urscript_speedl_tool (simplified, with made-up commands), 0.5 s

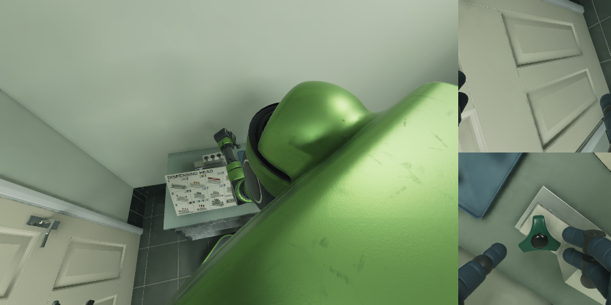R 5 872 621, 1 100 0, -57 0 -82, 54, tips 0 -36 145, 12 35 146, -12 35 146. L -571 805 -163, -65 71 28, 65 71 -27, 126, tips 0 75 145, 12 -74 147, -12 -74 147. Base. Head -52 55. Camera 1014, 0 82 57, 100 0 0

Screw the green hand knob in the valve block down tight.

right: speedl(in_tool([-0.005, -0.001, 0.007, 0.00, -0.01, -0.65]), a=5)
right: rq_move(144)
right: set_thumb([0.000, 0.000, 0.000])
right: set_index([0.000, 0.000, 0.000])
right: set_middle([0.000, 0.000, 0.000])
left: speedl(in_tool([0.000, 0.000, 0.000, 0.00, 0.00, 0.00]), a=5)
left: rq_move(0)
left: set_thumb([0.000, 0.000, 0.000])
left: set_index([0.000, 0.000, 0.000])
left: set_middle([0.000, 0.000, 0.000])
set_base([0.000, 0.000, 0.000])
set_head([0.00, 0.00])
